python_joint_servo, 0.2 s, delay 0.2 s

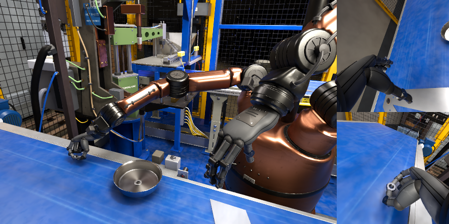R joints 23 83 53 46 -116 41 100, 782 -212 16, 36 34 -87, 68 -74 0, 9, tips 14 24 91, 15 53 91, 5 37 57, -8 34 52. L joints -17 8 -22 115 -42 21 31, 499 257 239, 0 0 -100, -99 -12 0, 81, tips 13 10 103, 18 -89 104, 3 -89 105, -11 -90 102. Torso joints 9. Camera 724 482 463, -37 -84 -38, -92 40 2
right.servo_j([0.403, 1.454, 0.919, 0.801, -2.029, 0.720, 1.748])
right.gripper.move(0.009)
right.move_thumb(0.014, 0.024, 0.091)
right.move_index(0.015, 0.053, 0.091)
right.move_middle(0.005, 0.037, 0.057)
right.move_ring(-0.008, 0.034, 0.052)
left.servo_j([-0.292, 0.145, -0.388, 2.013, -0.737, 0.367, 0.537])
left.gripper.move(0.081)
left.move_thumb(0.013, 0.010, 0.103)
left.move_index(0.018, -0.089, 0.104)
left.move_middle(0.003, -0.089, 0.105)
left.move_ring(-0.011, -0.090, 0.102)
torso.move(0.009)

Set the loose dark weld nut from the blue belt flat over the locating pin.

right.servo_j([0.402, 1.380, 0.931, 0.852, -1.978, 0.769, 1.728])
right.gripper.move(0.006)
right.move_thumb(0.014, 0.025, 0.089)
right.move_index(0.015, 0.050, 0.090)
right.move_ring(-0.008, 0.035, 0.050)
